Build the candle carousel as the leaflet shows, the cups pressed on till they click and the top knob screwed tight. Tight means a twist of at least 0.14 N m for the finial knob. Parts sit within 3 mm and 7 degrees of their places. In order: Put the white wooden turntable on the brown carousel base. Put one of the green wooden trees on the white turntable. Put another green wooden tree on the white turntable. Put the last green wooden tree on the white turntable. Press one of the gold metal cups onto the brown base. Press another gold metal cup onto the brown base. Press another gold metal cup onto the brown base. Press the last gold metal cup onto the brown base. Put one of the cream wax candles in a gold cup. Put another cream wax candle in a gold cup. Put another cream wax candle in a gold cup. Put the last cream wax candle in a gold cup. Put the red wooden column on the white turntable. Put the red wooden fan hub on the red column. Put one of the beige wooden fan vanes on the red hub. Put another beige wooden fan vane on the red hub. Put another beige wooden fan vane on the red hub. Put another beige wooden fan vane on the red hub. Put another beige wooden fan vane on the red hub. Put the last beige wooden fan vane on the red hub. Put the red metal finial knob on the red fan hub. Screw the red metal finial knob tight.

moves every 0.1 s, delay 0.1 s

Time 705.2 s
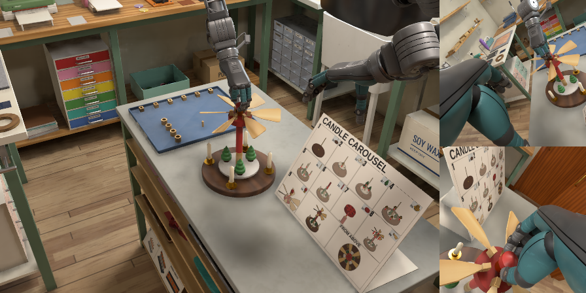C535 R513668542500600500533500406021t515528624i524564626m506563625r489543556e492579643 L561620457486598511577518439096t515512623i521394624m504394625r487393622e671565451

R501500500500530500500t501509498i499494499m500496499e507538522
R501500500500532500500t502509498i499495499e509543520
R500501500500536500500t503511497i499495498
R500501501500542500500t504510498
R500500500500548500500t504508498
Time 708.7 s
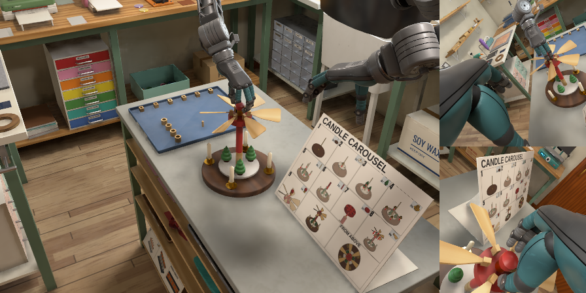C535 R513667543500600500568500427043t515518624i524576626m507576626r490540566e492589643 L561620457486598511577518438096t515512623i521394624m504394625r487393622e671566451

R500500499500448500500e499509457
R500500499500446500500
R500500499500445500500
R500501500500445500500e506499450
R500501500501445501500
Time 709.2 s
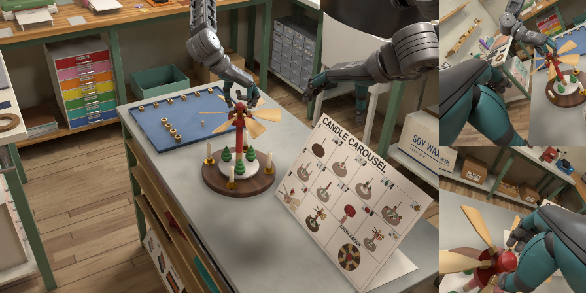C535 R513667542501600499599499510043t515518624i524576626m507576626r490540566e492594623 L560620457486598511577518438096t515512623i521394624m504394625r487393622e671566451

R499500500501445502500
R499501500500445502500e510493460
R499500500500447501500
R499500500501453501500e508488473
R500500500501461501500
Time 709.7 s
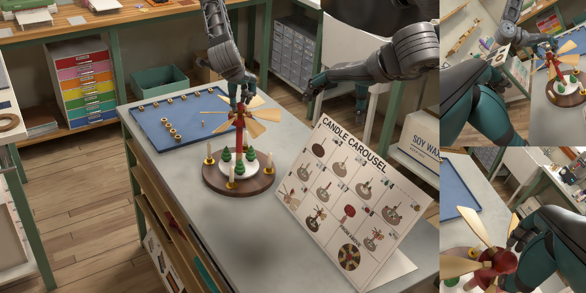C535 R513667542501600499549500587043t515518624i524576626m507576626r490540566e496591603 L560620457486598511577518438096t515512623i521394624m504394625r487393622e671565451

R499500500500470501500
R500500500500480501500
R500500500500490501500
hold
hold
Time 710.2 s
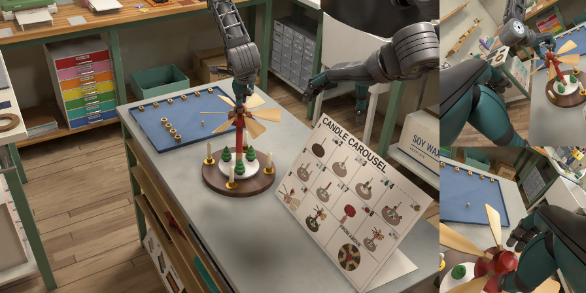C535 R513667542500600500512500599043t515518624i524576626m507576626r490540566e498588597 L561620457486598511577518438096t515512623i521394624m504394625r487393622e671566451

hold
R500501500t500510500i500490500m500490500
Rt500512500i500487500m500487500
R500502501t500511500m500492500
Rt500504499i499497499m500497499
R500502500500502500500t501508498i499497499m499496498r500500498
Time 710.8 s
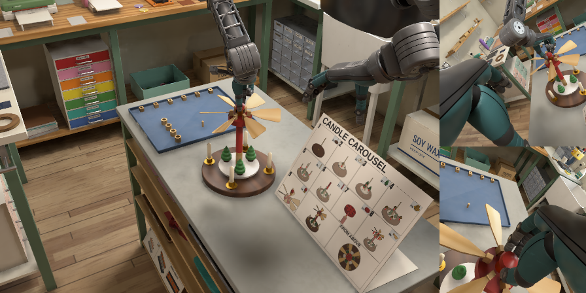C535 R513668542500600500512500599024t515527625i524565626m507566626r490540566e498588597 L561620457486598511577518439096t515512623i521394624m504394625r487393622e671566451

R500501500500504500500t501513496i499495498m499494497r500500497
R500501500500510500500
R500501501500517500500t502513497i499494499m500493498r500500497
R500501501500527500500t502513497r500500497e497506508
R500501500500535500500i499494498
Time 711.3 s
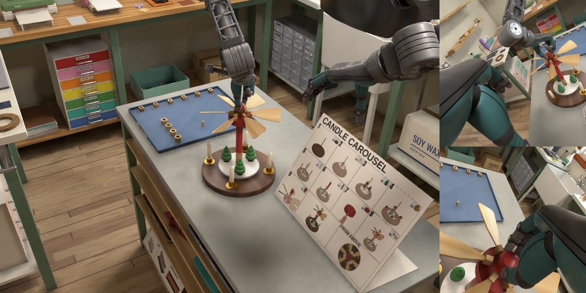C535 R513668542500600500530500595021t515528624i524564625m506565625r490540562e498589598 L560620457486598511577518439096t515512623i521394624m504394625r487393622e671566451

R500501500500544500500r500500497e493506522
R501501500500551500500
R501501500499555500500
R501501500499555500500r500501498e490505543
R500500500499555499500
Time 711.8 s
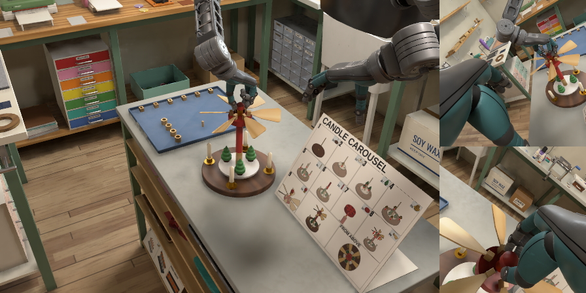C535 R513668542499600500591501541021t515529624i524564625m506565625r490540559e494593610 L560620457486598511577518439096t515512623i521394624m504394625r487393622e671566451

R500500500500555499500e494500549
R500500500499555499500i499494499r500501499
R500500500499554500500e499494548
R500500500500554500500
R500500500500552500500r500501499e501482535
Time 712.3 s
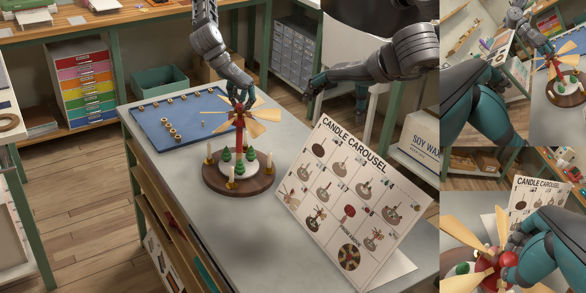C535 R513668543499600500585501447021t515529624i524564625m506565625r490542557e492593635 L561620457486598511577518439096t515512623i521394624m504394625r487393622e671566451

R500500500499544500500e500477523
R500501500499536500500
R500501500500532499500e501490510
R501501500500531499500e504509514
R501501500500532500500e507528518 Le501501500
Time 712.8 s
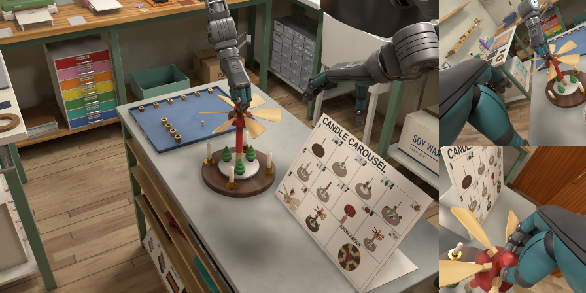C535 R513668543500600501530501405021t515529624i524564625m506565625r490543556e492584646 L561620457486598511577518439096t515512623i521394624m504394625r487393622e671566451

R500501500500534500500e511541519
R500501500500536500500
R499501500500542500500
R499501500500547501500
R500501500500552501500
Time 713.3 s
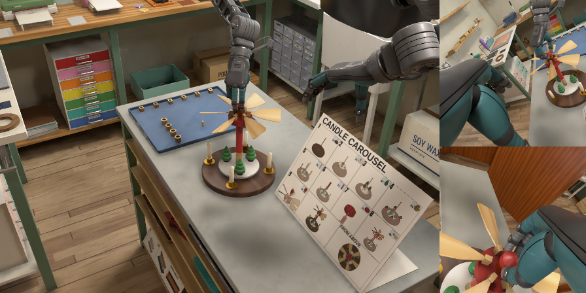C535 R513668543501600500466500406021t515529624i524564625m506565625r490543556e497600652 L560620457486598511577518438096t515512623i521394624m504394625r487393622e671566451

R500501500500554501500
R499501500500550500500
R499501500501543500500e504520461
R499501500501534501500
R499501500501525501500t501511497i499495498m500495498e503508473
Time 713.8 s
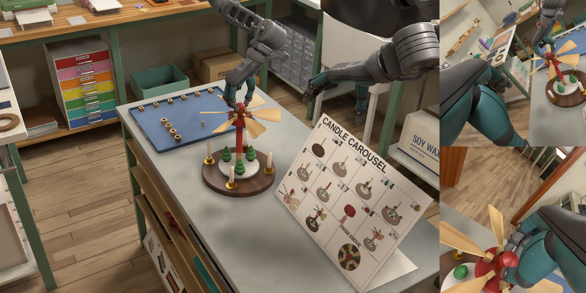C535 R513668542501600499407500462021t515528624i524564625m506565625r490543556e500615639 L561620457486598511577518438096t515512623i521394624m504394625r487393622e671566451

R500501500501514500500t500504499i500499500m500499500
R500500500t500499500i500501500m500501500
R500499500501501500500t501498500i500504500m500503500
R500499500t501496500i500505500m500505500
R500499500501499500500t501490500i500511500m500510500r500498504
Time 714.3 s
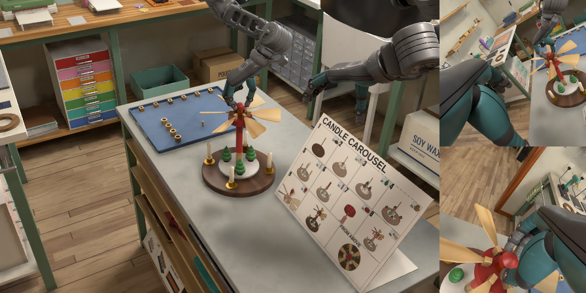C535 R513668542500600500402500479026t514526624i524566625m506567625r490543556e500617632 L561620457486598511577518438096t515512623i521394624m504394625r487393622e671566451

R500500500500496500500t500492500i500509500r500499505
R500500500500491500500i500506500r500500506
R500500500500484500500t500499500r500499506
R500500500500474500500r500499505
R499500500500465500500e493479530
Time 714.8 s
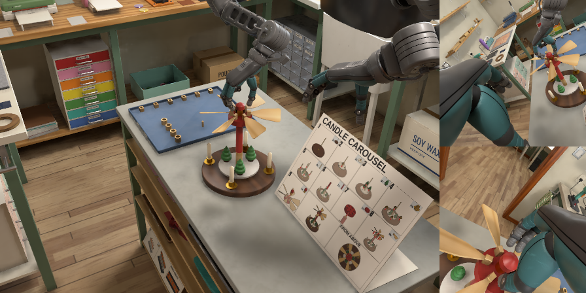C535 R513668542500600500407500463043t515518624i524576625m506576625r490541563e500616634 L561620457486598511577518439096t515512623i521394624m504394625r487393622e671566451

R499500501500456500500
R499500500500450500500r500500501
R500500501500449499500e496470529
R500499500500450499500
R500499500499455499500e493467507
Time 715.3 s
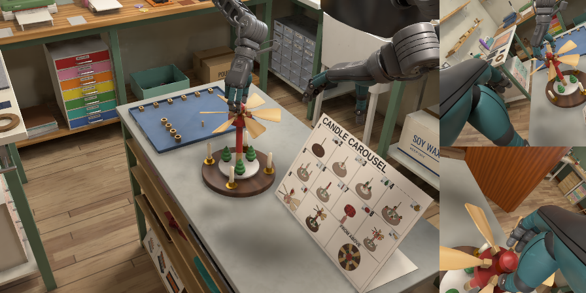C535 R513668542499600501463501407043t515518624i524576625m506576625r490541566e497603650 L561620457486598511577518439096t515512623i521394624m504394625r487393622e671566451

R500499500499461499500
R499499500499466499500e492470491
R499500500500467499500
R499500499500468500500
R500500499500468500500
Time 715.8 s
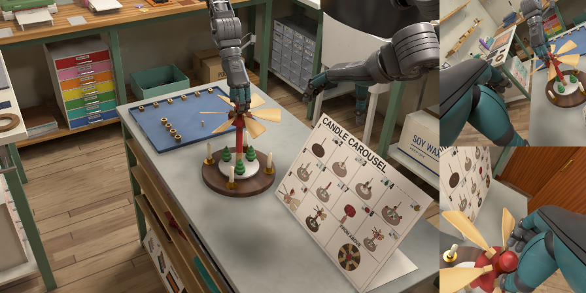C535 R513668543499600500529500404043t515518624i524576625m506576625r490541566e493588649 L560620457486598511577518438096t515512623i521394624m504394625r487393622e671566451

R500500500500467500500e498505485
R500500500500462499500
R500500500500456499500
R501500499500451500500e499513465
R500499499500448500500
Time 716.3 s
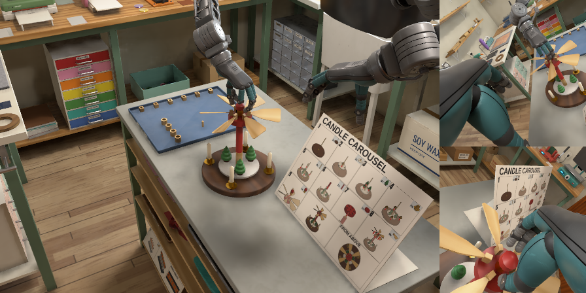C535 R513668542500600500582500443043t515518624i524576625m506576625r490541566e492592640 L561620457486598511577518438096t515512623i521394624m504394625r487393622e671566451

R500499499500445500500e501502451
R500501500500445500500
R499500500500445501500e506497450
R500501500501445501500
R499500500501445502500e509491456
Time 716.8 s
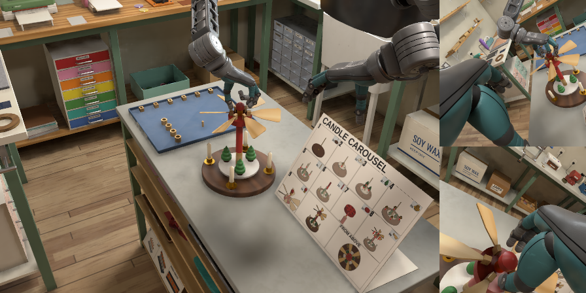C535 R513667542501600499594499535043t515518624i524576625m506576625r490541566e493594617 L561620457486598511577518438096t515512623i521394624m504394625r487393622e671566451

R500500500501445502500
R499500501500448501500
R499500500500454501500e507490479
R499500500501464501500
R499500500501473501500
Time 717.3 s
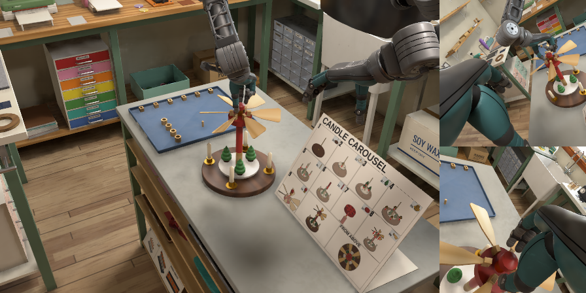C535 R513667542501600499532500595043t515518624i524576625m506576625r490541566e497590600 L561620457486598511577518438096t515512623i521394624m504394625r487393622e671566451

R500501500500484501500
R500500501500493501500
R500500500
hold
Rt500501500i500499500m500498500
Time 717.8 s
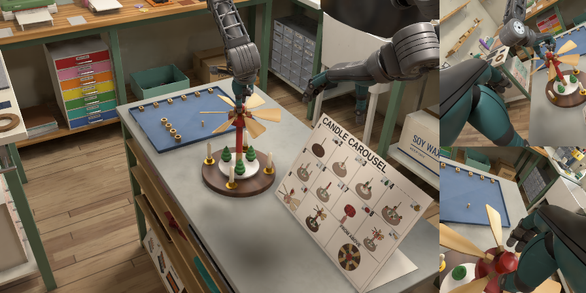C535 R513668542500600500512500599043t515518624i524576625m506576625r490541566e498588597 L561620457486598511577518438096t515512623i521394624m504394625r487393622e671566451

R501501500t500512500i500488500m500488500
Rm500488500
R501502500t500502500i500497500m500498500
Rt501505499i499498499m500497499r500500499
R500501500500501500500t501510497i499496499m500496498r500500497
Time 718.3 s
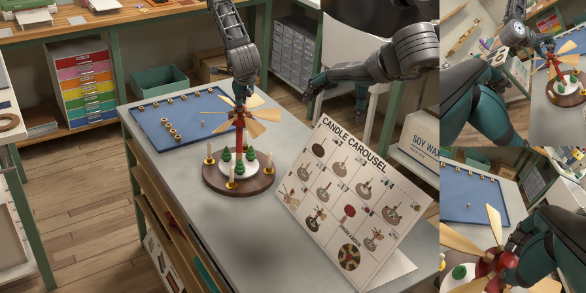C535 R513668542500600500512500599027t515526625i524567625m506568626r490541566e498589597 L560620457486598511577518438096t515512623i521394624m504394625r487393622e671566451

R500500500500502500500t501516496i499492498m500491497
R500500500500507500500r500500497
R500501500500514500500t501513497r500500497e499501503
R500501500500523500500
R500500500500532500500r500500497
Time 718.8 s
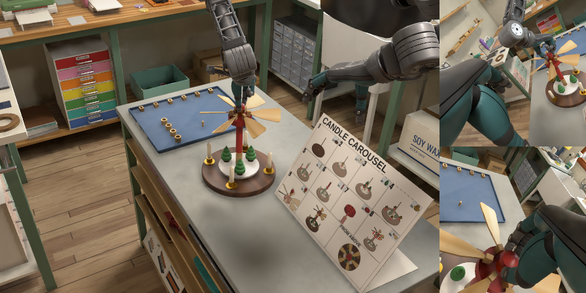C535 R513668542500600500526500597021t514529624i524565625m507565625r490541561e498589597 L560620457486598511577518439096t515512623i521394624m504394625r487393622e671566451

R500500501499541500500r500501497e493508520
R500500501499549500500
R500500500500553500500t503513497r500501497e491508534
R500500500500555499500
R500500500499555499500e491504546
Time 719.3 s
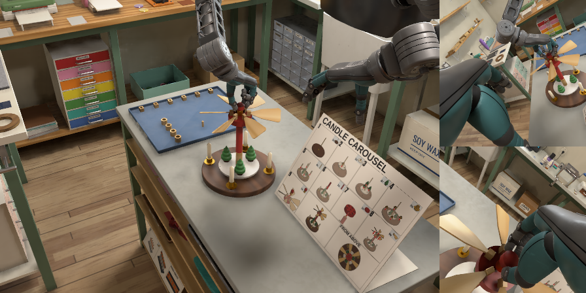C535 R513668542499600500588501548021t515529624i524565625m507565625r490542557e495593609 L560620457486598511577518439096t515512623i521394624m504394625r487393622e671566451

R500500501499555499500r500501499
R500500500500554500500e495498549
R501500500500554500500
R501500500499554500500e500492547
R500500500499553500500e501486541
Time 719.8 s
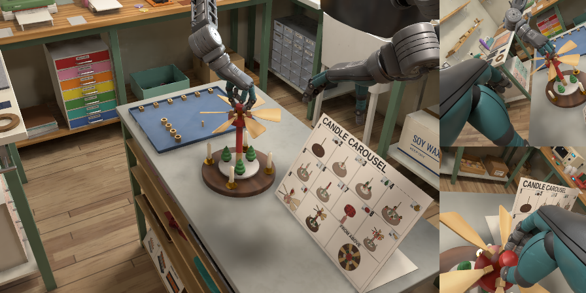C535 R513668542499600500589501454021t515529624i524565625m507565625r490543556e492594632 L560620457486598511577518439096t515512623i521394624m504394625r487393622e671566451

R500500500499548500500e500477527
R500500500499539499500
R501500500499533499500
R501501500500531499500e502499512
R502501500500532500500e506521516
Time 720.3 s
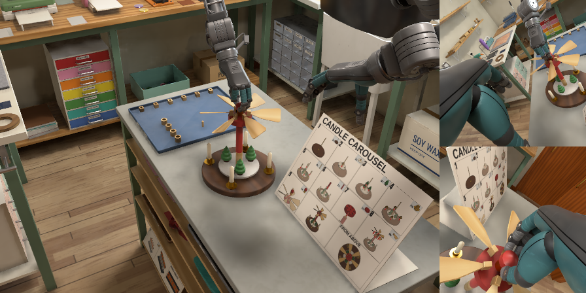C535 R513668542499600500535500406021t515529624i524565625m507565625r490543556e492585646 L560620457486598511577518439096t515512623i521394624m504394625r487393622e671566451

R501501499500533500500e510538519
R501501499500535500500e512542515
R500501499500539500500
R500501499500545500500
R500501499500550500500
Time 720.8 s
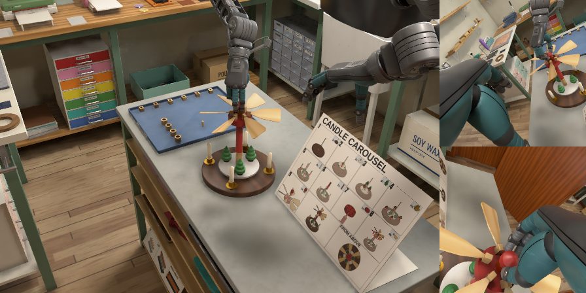C535 R513668542500600501473501404021t514529624i524565625m507564624r490543556e497600653 L560620457486598511577518439096t515512623i521394624m504394625r487393622e671566451

R500500499500554501500
R500500499500552501500t504514496m499496499e506531463
R500501499500547501500e505524461
R500501499500538500500e504515464
R500501499501529500500
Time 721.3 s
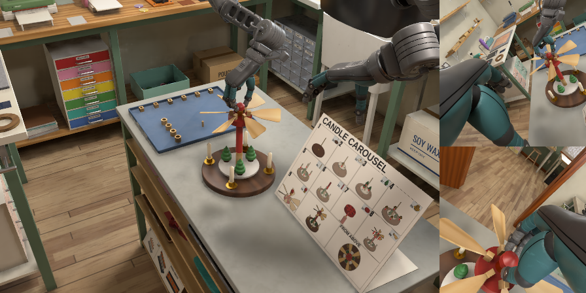C535 R513668542500600499409500458021t514529624i524565625m506564625r490543556e500615640 L561620457486598511577518438096t515512623i521394624m504394625r487393622e671566451

R499500499501518500500t502507498i499497499m500498499
R499500499501509500500t501500500i501500500m501500500
R499499499t500498500i500502500m500502500
Rt501496500i500505500m500504500
R500499500501499500500t501491500i500510500m500510500r500499502
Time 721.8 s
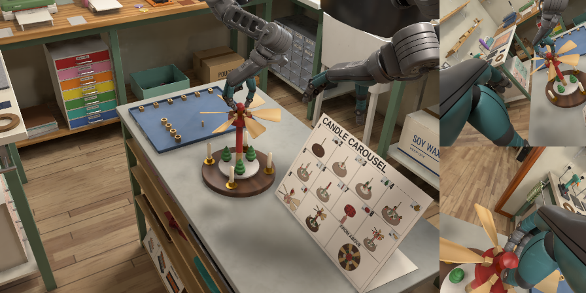C535 R513668542500600499402500479025t514526624i524566625m506566625r490543556e501618632 L561620457486598511577518438096t515512623i521394624m504394625r487393622e671566451

R500500501501498500500t501490500i500508501r500499505
R501500501501493500500t501494500r500499505
R501500501501487500500r500499506
R500500501500478500500t500501500i500501500r500499505e494486518
R500500501500469500500r500499504
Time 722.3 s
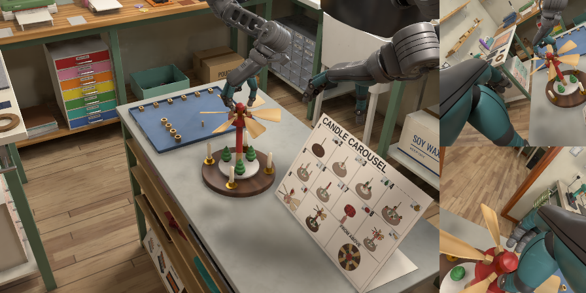C535 R513668542500600500406500466043t515517624i524575626m506575625r490541562e500617634 L561620457486598511577518439096t515512623i521394624m504394625r487393622e671566451

R500500500500460500500r500499503
R500500500500452500500e494472536
R499500501500448499500
R499499501500449499500
R499500500499453499500e495471513
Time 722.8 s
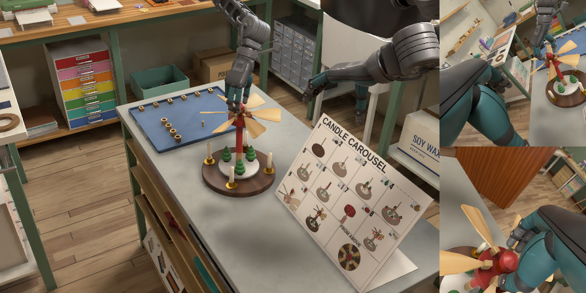C535 R513668542500600501457501410042t515518624i524576625m506575625r490540566e497605649 L560620457486598511577518439096t515512623i521394624m504394625r487393622e671566451

R499499500499459499500e492466501
R499499500499464499500
R499499499500467500500
R499501499500467500500
R499500500500467500500
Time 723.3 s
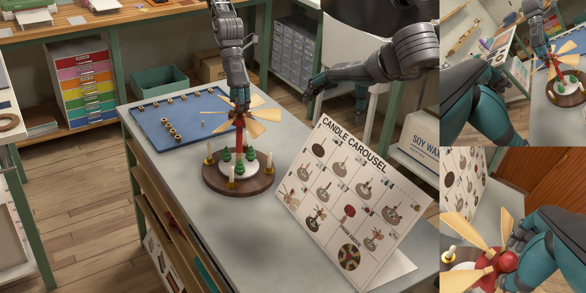C535 R513668542499600500524501403042t515518624i524576625m506575625r490540566e494590650 L561620457486598511577518439096t515512623i521394624m504394625r487393622e671566451

R500500500500467499500e497500485
R501500500500463499500
R500499499500457500500
R501500500500452500500e498511466
R500500499500448500500
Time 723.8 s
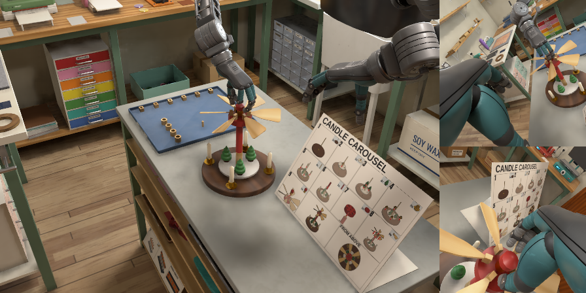C535 R513668542499600500579500439042t515518624i524576625m506575625r490540566e492592641 L561620457486598511577518438096t515512623i521394624m504394625r487393622e671566451

R500500499500446500500e501505453
R500500500500445500500
R500500500501445500500e505496450
R500501500501445501500
R500500500500445501500
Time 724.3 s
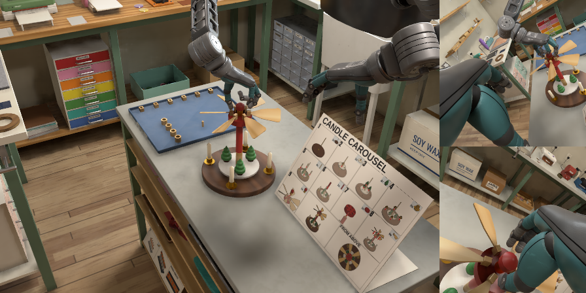C535 R513668542501600499595499530042t515518624i524576625m506575625r490540566e493594618 L561621457486598511577518438096t515512623i521394624m504394625r487393622e671566451

R500500500500445501500e510492461
R499500500501447502500
R499500500501453502500
R499500500500461501500e506491482
R499500500500470501500
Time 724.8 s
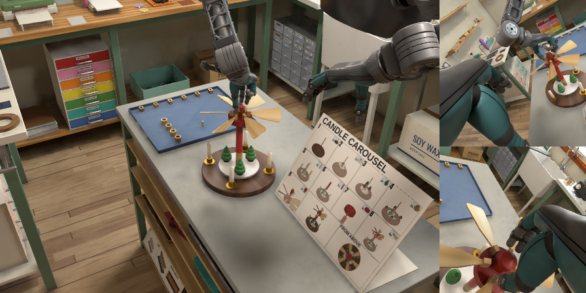C535 R513668542501600500536500593042t515518624i524576625m506575625r490540566e497591600 L561620457486598511577518438096t515512623i521394624m504394625r487393622e671566451

R499500500500480501500
hold
R500500500500497500500
R500500500
hold
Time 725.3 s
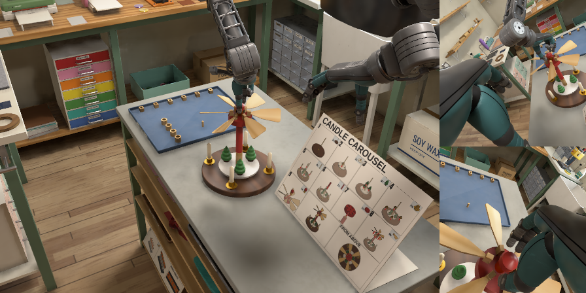C535 R513668542501600500512500599042t515518624i524576625m506575625r490540566e498588597 L560620457486598511577518438096t515512623i521394624m504394625r487393622e671566451

Rt500510500i500490500m500491500
R500501500t500512500i500488500m500489500
Rt500508500i500492500m500492501
R500502500t501505499i499498499m500499500r500500499
R500502500500501500500t501508498i499497499m500498499r500500497
